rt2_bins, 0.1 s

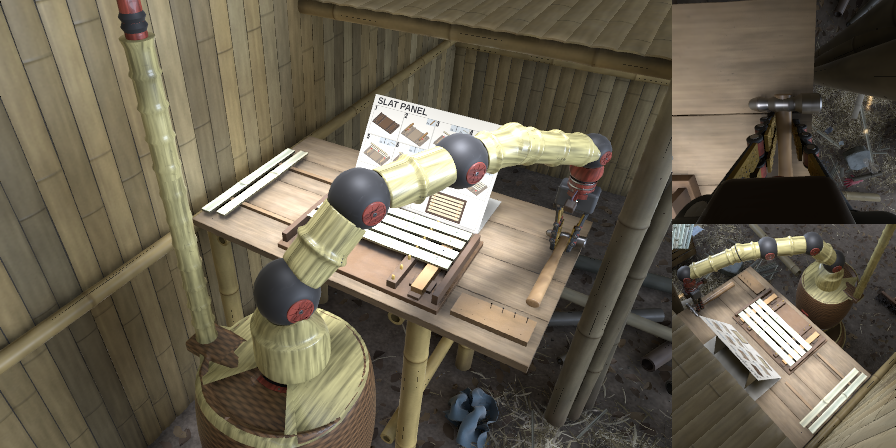R 723 -384 802, 0 1 -100, 0 -100 -1, 24. Base. Camera -522 -485 1713, 66 44 -61, 54 -84 -2

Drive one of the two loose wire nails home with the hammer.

0 128 128 128 128 128 128 253 128 128 128
